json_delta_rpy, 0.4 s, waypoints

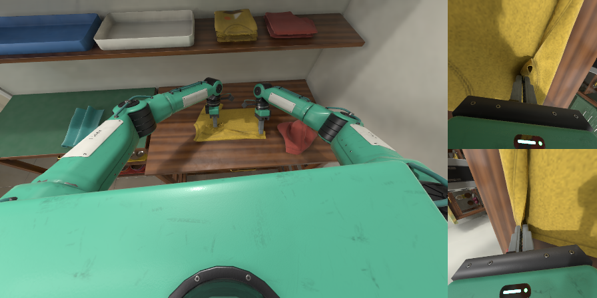R 544 -256 788, -64 3 -77, 77 -3 -64, 3. L 617 -14 789, -35 1 -94, -94 4 35, 4. Base. Camera 120 -8 1475, 44 -5 -90, -11 -99 0

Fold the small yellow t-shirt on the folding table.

{"right": {"position": {"x": 0.0, "y": 0.6, "z": -1.5}, "rotation": {"roll": 0.0, "pitch": 0.1, "yaw": 0.0}, "grip": 0.00}, "left": {"position": {"x": -1.8, "y": -0.2, "z": -1.5}, "rotation": {"roll": 0.1, "pitch": -0.1, "yaw": 0.0}, "grip": 0.06}, "base": {"forward": 0.1, "left": 0.2, "turn_left": 0.0}}
